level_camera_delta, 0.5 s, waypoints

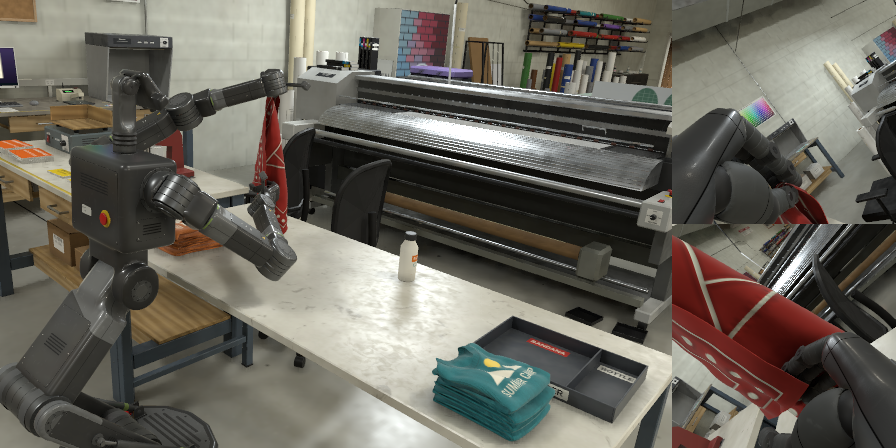R -248 551 2084, -61 -3 79, 79 0 61, 37, tips 15 21 124, 21 73 125, 4 73 125, -13 74 121, -27 75 109. L -196 224 2116, -10 66 75, 9 76 -65, 0, tips 12 -39 124, 21 -49 125, 3 -51 126, -13 -47 122, -28 -49 109. Base. Camera 778, 2 31 95, 100 -6 0

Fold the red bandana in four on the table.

R498489499501500501501t500500500i500500500m500500500r500500500l500500500 L500500500t506471487i498515493m501510495r500500500 B500500500
